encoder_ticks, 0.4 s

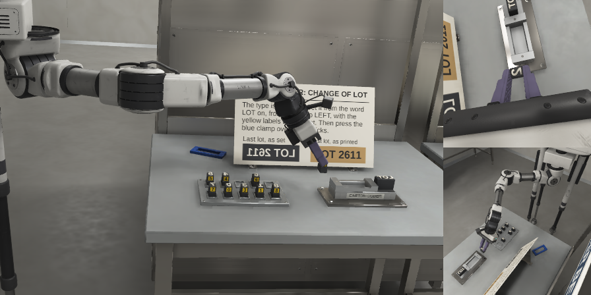R joints 55 96 -95 81 74 -57 -138, 942 -172 103, 57 -9 -81, -15 -99 0, 21. Torso joints 615. Base. Camera 357 -1301 571, 26 90 -34, 97 -25 7
2675,3137,964,2968,2888,1396,473,21,615,0,0,2048

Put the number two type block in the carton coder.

2493,3098,991,2593,2975,1418,236,12,614,0,0,2048
